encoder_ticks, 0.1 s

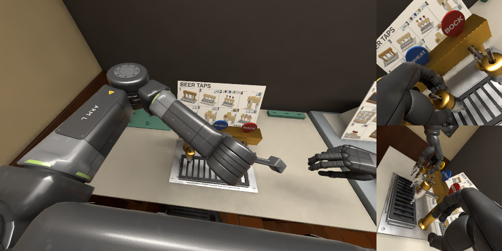R joints 108 114 -112 112 141 -72 -83, 252 -387 222, 14 38 -91, 31 86 40, 26, tips 15 26 124, 24 67 126, 7 68 126, -10 40 66, -21 39 60. L joints 91 -2 -95 125 55 -105 120, 280 -84 200, 0 0 -100, -100 7 0, 31, tips 15 -24 124, 24 -69 126, 6 -69 126, -10 -40 66, -21 -39 59. Torso joints 322. Base. Head 7 52. Camera 75 5 625, 60 8 -80, 12 -99 -1
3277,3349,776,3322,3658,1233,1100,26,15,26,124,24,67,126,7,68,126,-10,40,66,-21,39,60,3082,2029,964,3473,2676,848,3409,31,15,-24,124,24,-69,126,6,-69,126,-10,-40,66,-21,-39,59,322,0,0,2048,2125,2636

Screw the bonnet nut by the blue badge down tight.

3276,3349,774,3322,3657,1235,1099,26,15,25,124,24,66,126,7,68,126,-10,40,66,-21,39,60,3100,2078,948,3510,2640,950,3297,15,15,-32,122,23,-60,124,6,-63,124,-10,-40,63,-20,-39,56,323,0,0,2048,2124,2636
